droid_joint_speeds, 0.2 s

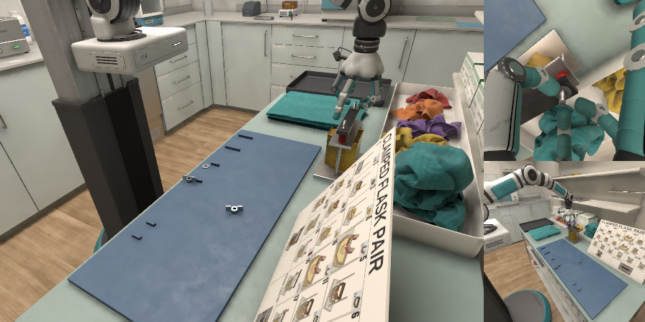R joints -6 62 57 1 61 13, 763 74 172, 1 1 -100, 99 -14 1, 26, tips 0 -22 133, 102 -33 138, 12 16 132, -13 17 133, -95 -31 142. Torso joints 730. Base. Camera 739 -759 496, -31 78 -54, 94 35 -4

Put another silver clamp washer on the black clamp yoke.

[-0.01, -0.08, -0.02, -0.03, 0.12, 0.02, 0.81, 0.000, 0.005, 0.004, 0.015, -0.006, -0.014, 0.000, 0.000, 0.000, 0.000, 0.000, 0.000, -0.034, -0.012, -0.027, 0.000, 0.000, 0.000, 0.00]
